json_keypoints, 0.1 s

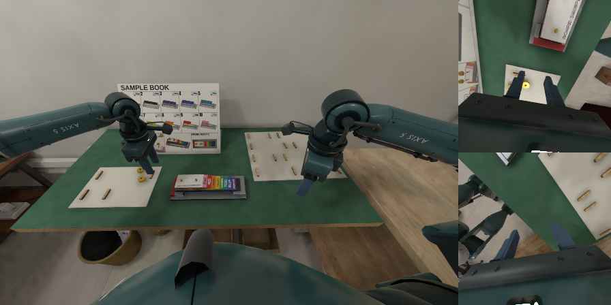R 327 -253 1027, 0 0 -100, 80 -60 0, 66. L 492 188 986, 0 0 -100, -99 14 0, 40. Base. Camera 111 -13 1369, 72 -11 -68, -16 -99 0
{"right": {"points": [327.4, -253.6, 1147.4, 292.8, -227.7, 1027.5, 361.7, -279.0, 1027.3]}, "left": {"points": [492.5, 188.5, 1106.5, 462.3, 192.6, 986.6, 521.7, 184.3, 986.4]}, "base": [0.0, 0.0, 0.000]}

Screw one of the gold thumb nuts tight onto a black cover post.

{"right": {"points": [327.3, -253.5, 1147.2, 292.7, -227.6, 1027.3, 361.6, -278.9, 1027.1]}, "left": {"points": [503.6, 228.0, 1105.5, 473.6, 232.3, 985.6, 533.0, 224.0, 985.4]}}
